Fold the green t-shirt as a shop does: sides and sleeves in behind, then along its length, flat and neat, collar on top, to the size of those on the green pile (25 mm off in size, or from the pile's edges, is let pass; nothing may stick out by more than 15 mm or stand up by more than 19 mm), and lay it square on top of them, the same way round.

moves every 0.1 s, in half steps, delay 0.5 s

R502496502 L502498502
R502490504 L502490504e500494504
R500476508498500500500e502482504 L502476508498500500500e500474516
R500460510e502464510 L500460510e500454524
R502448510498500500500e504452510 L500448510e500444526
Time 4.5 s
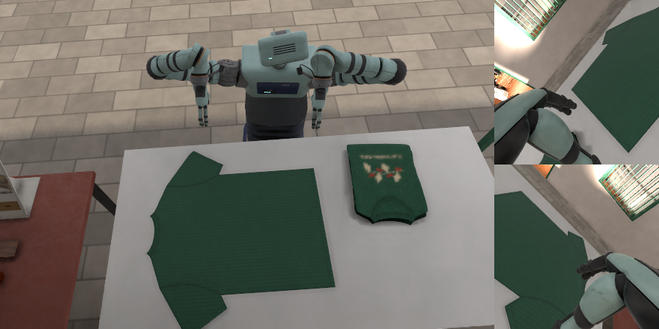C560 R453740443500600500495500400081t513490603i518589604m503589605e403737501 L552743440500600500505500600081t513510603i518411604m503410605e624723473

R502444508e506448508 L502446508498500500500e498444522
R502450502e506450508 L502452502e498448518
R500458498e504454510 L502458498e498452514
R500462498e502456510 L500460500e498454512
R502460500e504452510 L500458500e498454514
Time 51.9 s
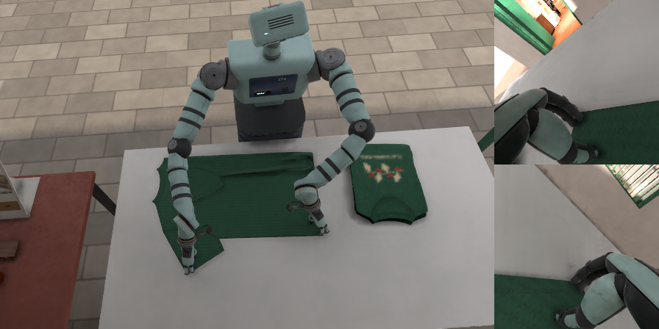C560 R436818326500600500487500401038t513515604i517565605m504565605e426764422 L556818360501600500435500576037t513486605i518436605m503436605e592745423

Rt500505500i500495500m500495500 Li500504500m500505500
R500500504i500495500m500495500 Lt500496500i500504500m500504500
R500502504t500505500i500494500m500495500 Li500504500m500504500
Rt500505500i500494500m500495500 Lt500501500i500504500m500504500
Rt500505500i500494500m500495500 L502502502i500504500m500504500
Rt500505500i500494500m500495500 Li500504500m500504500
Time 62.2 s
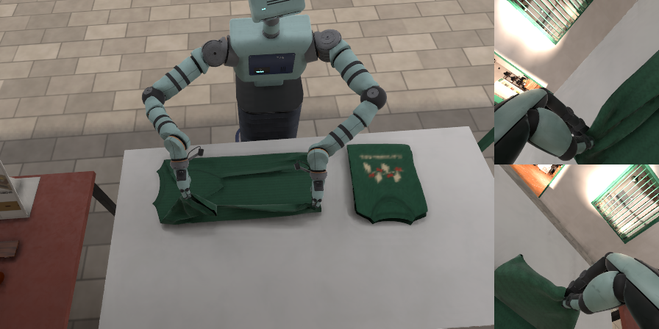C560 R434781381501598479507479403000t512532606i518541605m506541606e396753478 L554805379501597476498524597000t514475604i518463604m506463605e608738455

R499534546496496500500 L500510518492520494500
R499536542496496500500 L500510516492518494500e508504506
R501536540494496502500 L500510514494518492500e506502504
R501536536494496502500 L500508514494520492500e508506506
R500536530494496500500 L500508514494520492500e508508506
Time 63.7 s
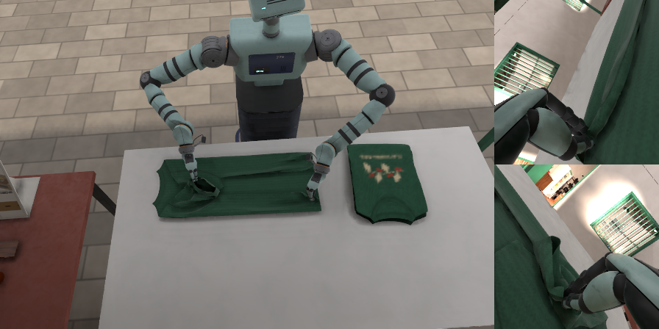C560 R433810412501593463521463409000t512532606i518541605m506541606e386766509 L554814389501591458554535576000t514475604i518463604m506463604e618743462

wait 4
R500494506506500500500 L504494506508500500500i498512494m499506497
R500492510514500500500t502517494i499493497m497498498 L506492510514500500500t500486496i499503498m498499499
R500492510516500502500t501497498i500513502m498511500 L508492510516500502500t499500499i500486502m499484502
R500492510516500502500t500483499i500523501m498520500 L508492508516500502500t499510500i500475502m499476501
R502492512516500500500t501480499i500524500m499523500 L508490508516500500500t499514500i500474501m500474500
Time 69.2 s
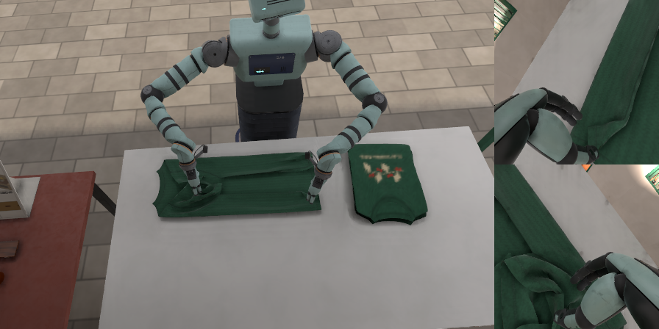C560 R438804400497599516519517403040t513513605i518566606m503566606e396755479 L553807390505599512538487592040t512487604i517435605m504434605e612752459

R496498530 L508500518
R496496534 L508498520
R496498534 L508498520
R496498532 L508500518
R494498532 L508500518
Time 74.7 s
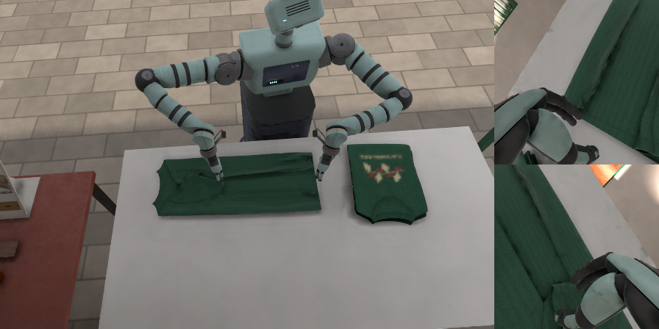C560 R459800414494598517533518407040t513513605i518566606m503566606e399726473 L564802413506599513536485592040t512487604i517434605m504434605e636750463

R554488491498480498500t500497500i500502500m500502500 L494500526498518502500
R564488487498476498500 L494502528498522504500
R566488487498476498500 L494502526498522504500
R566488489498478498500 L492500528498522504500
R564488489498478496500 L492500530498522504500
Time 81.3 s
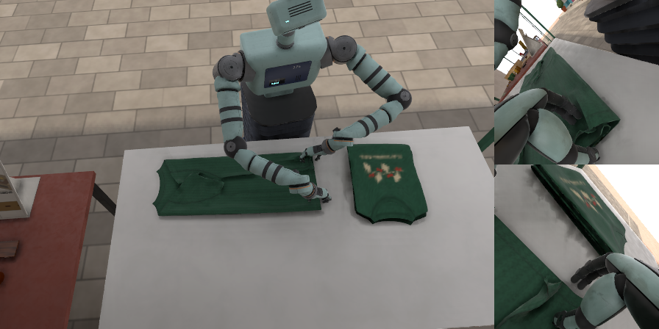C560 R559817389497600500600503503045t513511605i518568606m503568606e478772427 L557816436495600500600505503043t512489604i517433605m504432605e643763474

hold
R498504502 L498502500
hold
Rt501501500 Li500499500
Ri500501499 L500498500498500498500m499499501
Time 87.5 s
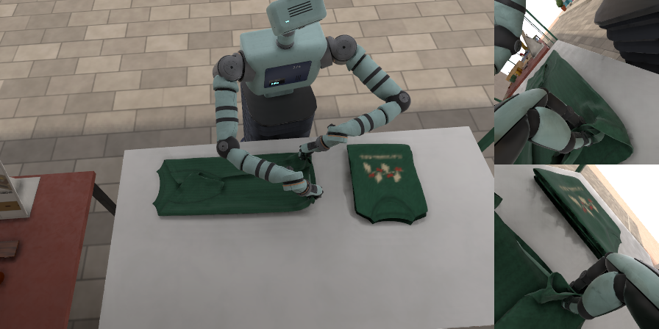C560 R553810389497600500600503503000t513530604i517541605m505542605e471770426 L551810436495600499600505503000t512471605i519459605m502459605e640760469

R454436499502500496500 L452436501500500494500
R448438499500500494500 L448438501500500494500
R446440499 L446440499500500494500
R444442501502500496500 L444442501500500494500
R442444501502500496500 L442446501500500494500
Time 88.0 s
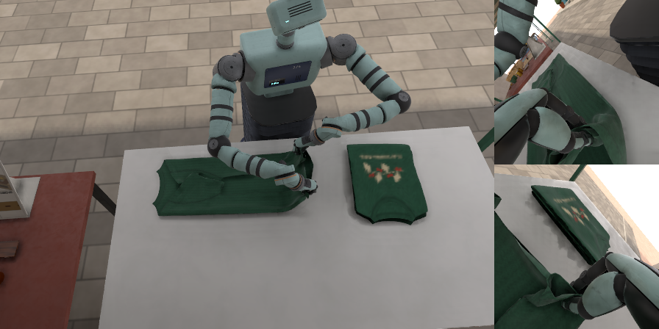C560 R546797389501600499600499503000t513530604i517541605m505542605e462765425 L543797436498600500600502503000t512471605i519459605m502459605e635752461

R444450499502498496500 L444450501500500496500
R466468500 L466468500500500498500
R490488502500500500500
L504496502
hold
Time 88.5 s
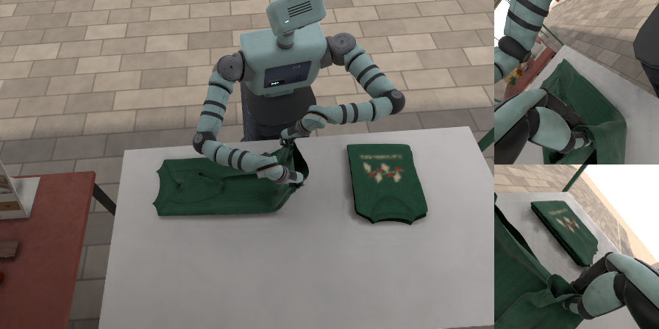C560 R532780388505600500600495503000t512530604i517541605m505542605e449758425 L529781436505600500600495503000t512471605i519459605m502459605e621738450

hold
hold
hold
hold
hold
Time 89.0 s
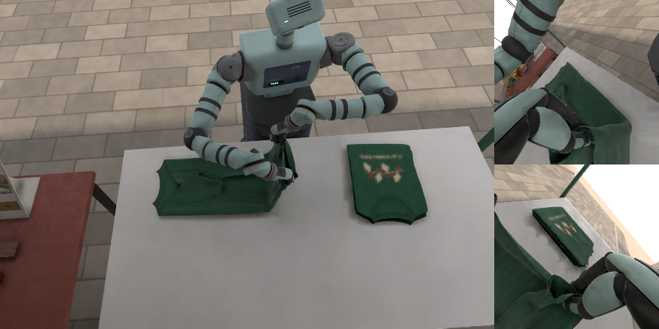C560 R524774388507600500600493503000t512530604i517541605m505542605e443755426 L521774435507600501600493503000t512471605i519459605m502459605e613732447

R474476500500500498500 L474476500500500496500
R446454499 L444456501500500494500
R430448499500500496500 L428450501500500492500
R426452501500500494500 L426452501498500494500
R426454499 L428454501498500496500
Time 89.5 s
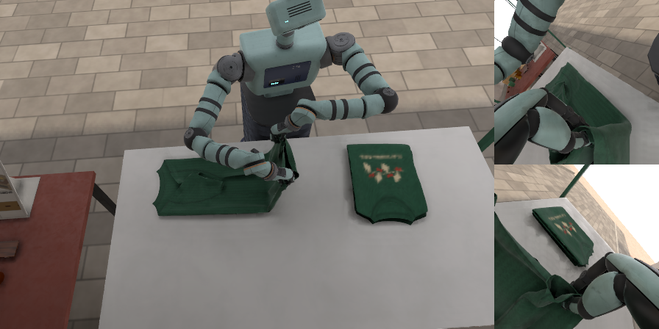C560 R524774388507600500600493503000t512530604i517541605m505542605e443755426 L521774435507600501600493503000t512471606i519459605m502459605e613732447

R430456499502500498500 L430456499500500496500
R430458499502500496500 L428458499500500494500
R426462499500500496500 L426462499498500494500
R418468499500500496500 L418468499498500496500
R420474499500498496500 L420476501500500496500
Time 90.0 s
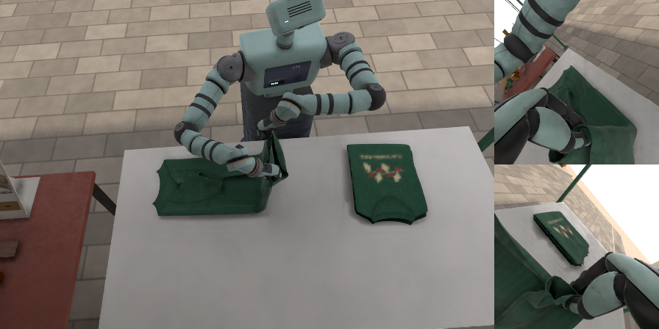C560 R510764387511599500599489503000t512530604i517541605m505542605e433750430 L507764435512599500599488503000t512471606i519459605m502459605e597722444

R452486501 L452486503
R486494502 L486494502
L506496500498500502500
hold
hold
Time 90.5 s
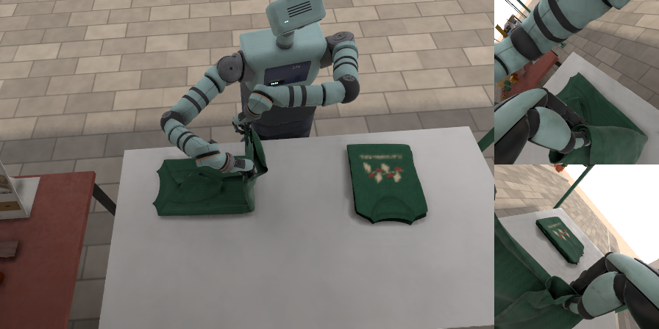C560 R489754387515599500599485503000t512530604i517541605m505542605e422743438 L486754434518598501598482503000t512471606i519459605m502459605e572714446

L498498504
hold
L500498504
R504496502
hold
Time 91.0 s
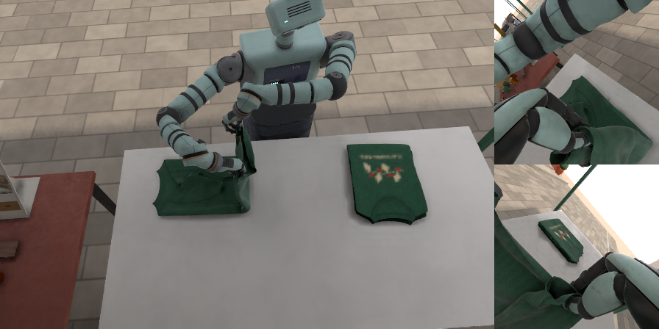C560 R483753386516599500599484504000t512530604i517541605m505542605e419742440 L480753434519598501598481503000t512471606i519459605m502459605e565713448

hold
hold
hold
hold
L502496504
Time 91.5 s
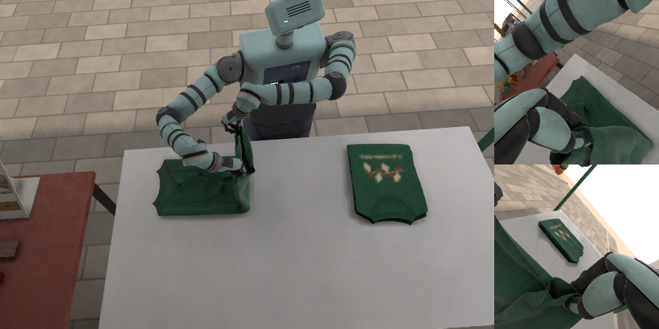C560 R482753386516599500599484504000t512530604i517541605m505542605e419742440 L479753434519598501598481503000t512471606i519459605m502459605e565713448

hold
L504496504
R504496502 L506498502 B500499501
R506496502 L506498502 B499497501
R506496504500502500500 L506498504 B499497500
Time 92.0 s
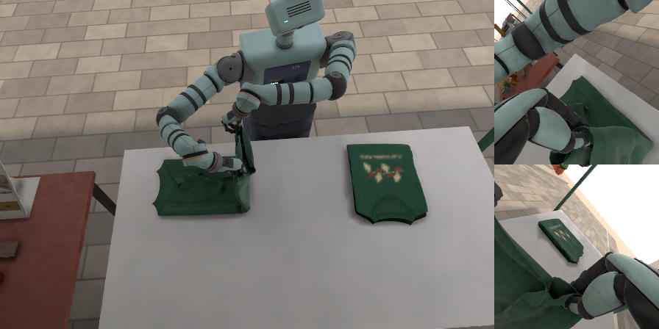C560 R482753386516599500599484504000t512530604i517541605m505542605e419742440 L479753434519598501598481503000t512471606i519459605m502459605e565713448

R506496504 L506496504 B499497500
R510496504 L510496504 B499496501
R512496504 L512496504 B499495501
R512496502 L512496502 B499494501
R512498502 L512498502 B498494501
R512498504 L514498504 B498493501
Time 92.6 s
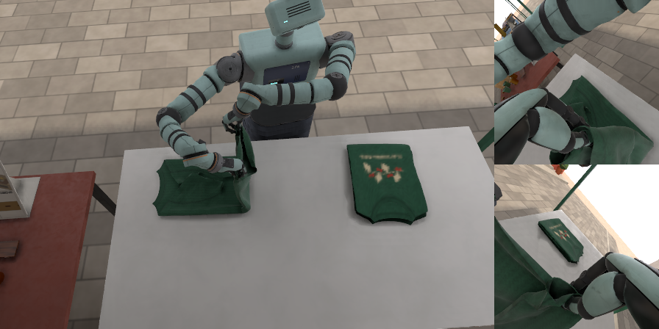C560 R483753386515599500599485503000t512530604i517541605m505542605e419742440 L480753434519598501598481503000t512471606i519459605m502459605e565713448

R514496506 L516496506 B498493501
R516496504 L516496502 B498492501
R518496502 L518498502500502500500 B498491501
R518496502 L520498502 B498491502
R518496502 L520496502 B497491502
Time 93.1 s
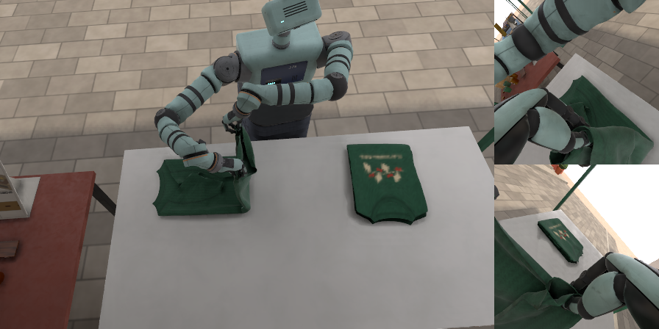C560 R483753386516599501599484503000t512530604i517541605m505542605e417742438 L480753434519598501598481504000t512471606i519459605m502459605e565713448

R520496504500502500500 L522496504 B497490501
R520496506 L522496506 B497489501
R520496504 L522496504 B497488502
R522498502 L522498504 B497488502
R524498502 L524498502500502498500 B497488502
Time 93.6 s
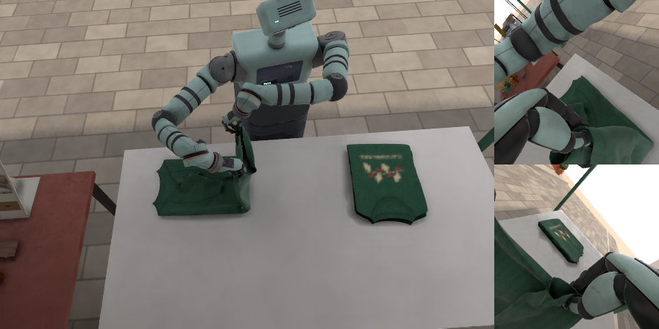C560 R483753386516599501599484504000t512530604i517541605m505542605e415743436 L480753434519598500598481503000t512471606i519459605m502459605e566713447

R526496502 L526496502 B497488502
R526496504500502500500 L528496504 B496487502
R526496504 L528498504 B496486502
R524494506 L526496504 B496486502
R524496504 L526496504502502500500 B496486502
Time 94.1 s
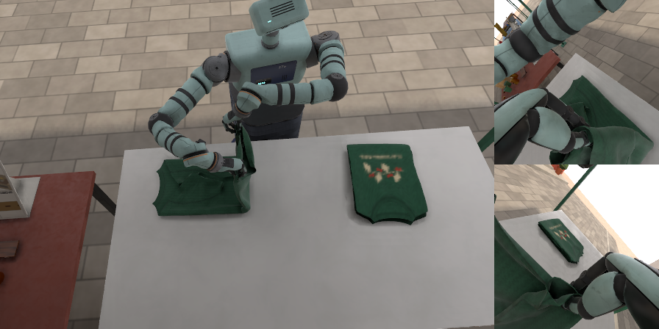C560 R483753386516599501599484504000t512530604i517541605m505542605e412743434 L480753434519598500598481504000t512471606i519459605m502459605e566713447

R528498502 L530498502 B496485503
R530498502498502500500 L530498502 B496485503
R528496504 L530496504 B496485502
R528494504 L530496504 B496484502
R528496504 L530496504500502500500 B496484503
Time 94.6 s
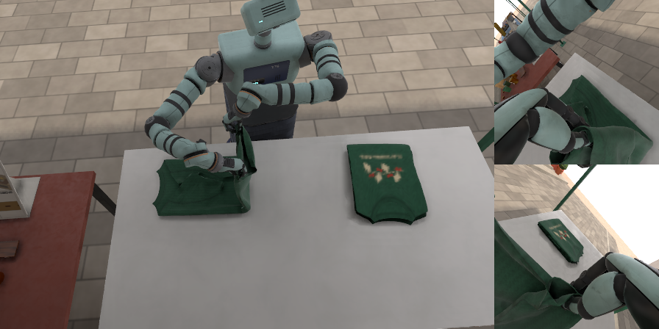C560 R483753386516599501599484503000t512530604i517541605m505542605e409743431 L480753434520598500598480504000t512471606i519459605m502459605e565714447

R528498504 L530496504 B496484503
R530496504500502500500 L532498504 B496484502
R532496504 L532498502 B496484502
R532496504 L532496502 B496484503
R530496504 L532496504500502500500 B496483503
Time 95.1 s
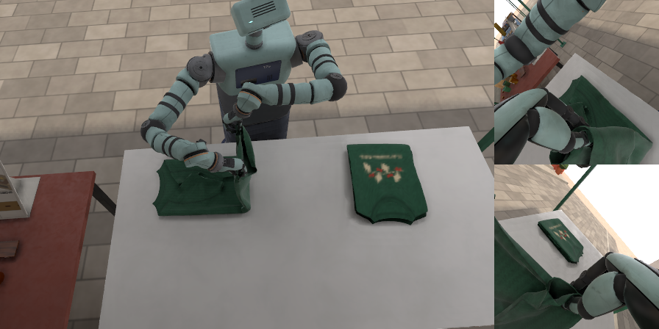C560 R483753386516599500599484504000t512530604i517541605m505542605e406744428 L480753434519598501598481504000t512471606i519459605m502459605e565715449

R530496502 L534498504 B495483503
R530496502500502498500 L532498504 B495483503
R532496506 L532496504 B496483502
R532498504498502500500 L532496504500502498500 B496483502
R532498502 L532498502 B495483503
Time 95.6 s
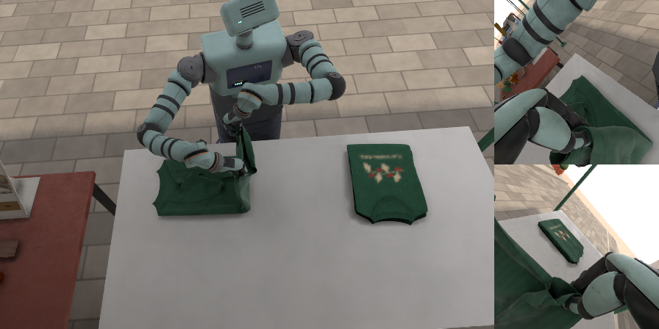C560 R484753386516599501599484504000t512530604i517541605m505542605e403744424 L480753434519598501598481504000t512471606i519459605m502459605e564715451

R530496504 L532498502 B495484503
R530496506 L532496506 B496484503
R530496504500502500500 L534496506 B496483503
R530496502 L532498502500502500500 B496483502
R528496502 L530498502 B496484502
